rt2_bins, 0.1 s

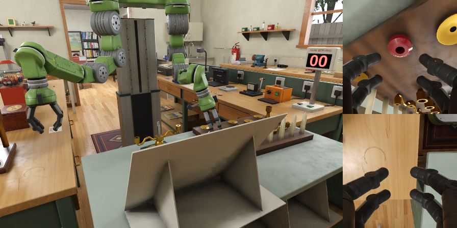R 372 -508 1030, 0 0 -100, 0 100 0, 29, tips 18 -23 147, 18 22 147, -18 22 147, -18 -22 147. L 509 157 949, 21 31 -93, -82 57 0, 52, tips 18 34 147, 18 -34 147, -18 -34 147, -18 34 146. Base. Camera 1216 -419 1321, -84 42 -33, 45 89 -2

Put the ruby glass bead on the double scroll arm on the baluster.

0 128 128 128 128 128 128 195 128 128 128 128 128 128 128 128 128 128 128 128 128 128 121 128 128 128 149 128 128 128 128 128 128 128 128 128 128 128 128 128 128 128
